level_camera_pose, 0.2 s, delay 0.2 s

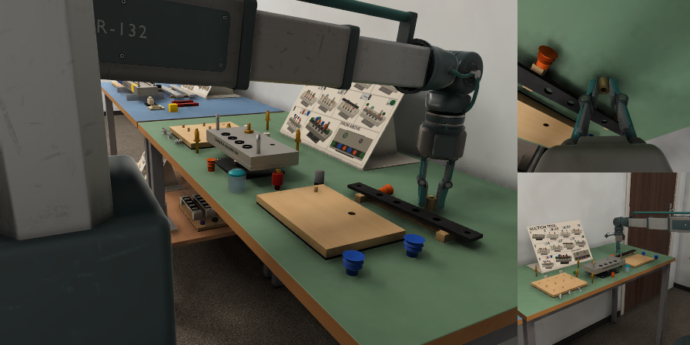R 324 286 723, -1 100 0, 97 1 -25, 18. Base. Camera 1109, 1 32 95, 100 -2 0
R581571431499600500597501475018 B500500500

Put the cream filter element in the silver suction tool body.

R581569431499600500597501475012
